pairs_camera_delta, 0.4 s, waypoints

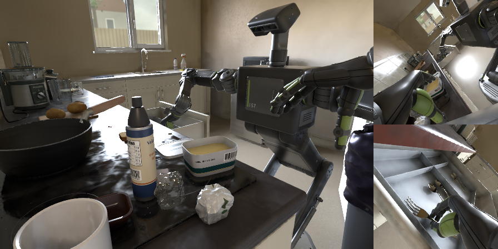R -99 67 1171, 6 96 28, -80 -12 59, 2, tips 15 38 124, 24 54 126, 6 55 125, -10 42 56, -22 41 51. L 225 -2 400, -17 83 53, 47 54 -69, 96, tips 15 12 123, 21 -106 124, 4 -107 125, -13 -107 122, -28 -104 103. Camera 445, -2 -95 -31

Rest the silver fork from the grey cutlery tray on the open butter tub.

R: position x=-2 y=-14 z=-3 rotation rx=+0.0 ry=+0.0 rz=+0.1 grip=-2 thumb thumb_x=+2 thumb_y=+14 thumb_z=-5 index index_x=-2 index_y=-7 index_z=-3 middle middle_x=+1 middle_y=-6 middle_z=-3 ring ring_x=+0 ring_y=+0 ring_z=+0 little little_x=+1 little_y=-1 little_z=+1 | L: position x=+0 y=+0 z=+0 thumb thumb_x=+0 thumb_y=+0 thumb_z=+0 index index_x=+0 index_y=-1 index_z=-1 middle middle_x=+0 middle_y=+0 middle_z=+0 ring ring_x=+0 ring_y=+0 ring_z=+0 little little_x=+0 little_y=-1 little_z=-1
